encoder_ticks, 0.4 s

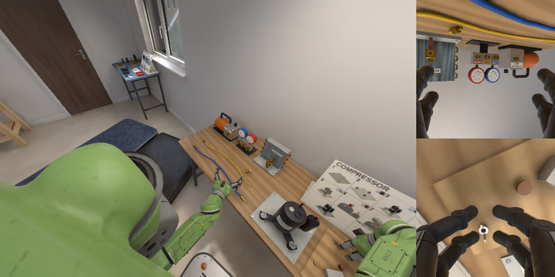R joints 21 16 32 46 142 115 -23, 553 -376 47, 0 0 -100, -81 59 0, 16, tips 18 -16 147, 18 16 147, -18 17 146, -18 -16 146. L joints -8 -36 19 104 -41 -27 -31, 503 214 123, 93 17 -31, -18 98 -1, 126, tips 18 71 147, 18 -71 147, -18 -71 147, -18 71 146. Torso joints 780. Base. Camera 98 50 825, 57 44 -69, 61 -79 0
2284,2235,2408,2572,3662,3360,1788,16,18,-16,147,18,16,147,-18,17,146,-18,-16,146,1959,1637,2264,3234,1578,1740,1695,126,18,71,147,18,-71,147,-18,-71,147,-18,71,146,780,0,0,2048

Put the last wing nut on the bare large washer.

2288,2267,2390,2537,3676,3333,1693,16,18,-16,147,18,16,147,-18,17,147,-18,-16,147,1959,1637,2264,3235,1578,1740,1695,125,18,71,147,18,-71,147,-18,-71,147,-18,71,146,780,0,0,2048
